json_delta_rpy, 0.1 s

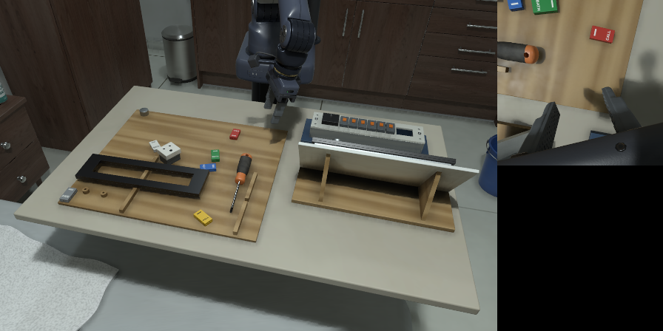R 556 62 124, -2 -23 -97, -92 -38 11, 55. Base. Camera 1483 125 715, -76 -10 -64, -14 99 0

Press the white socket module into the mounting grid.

{"arm": {"position": {"x": 9.6, "y": -24.8, "z": -0.6}, "rotation": {"roll": 1.3, "pitch": 0.5, "yaw": 2.9}}}
